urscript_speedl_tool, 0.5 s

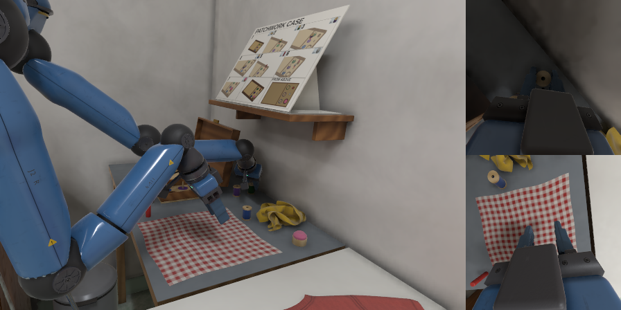R -17 322 670, 44 87 24, 48 0 -88, 44. L 101 385 1074, 23 77 60, 93 0 -36, 29. Base. Camera 420, 2 24 97, 100 -6 0

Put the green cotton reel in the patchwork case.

speedl(in_tool([0.000, 0.000, 0.000, 0.00, 0.00, 0.00]), a=5) # right
rq_move(136) # right
speedl(in_tool([0.017, -0.001, -0.029, 0.00, 0.00, 0.00]), a=5) # left
rq_move(255) # left
set_base([0.000, 0.000, 0.000])
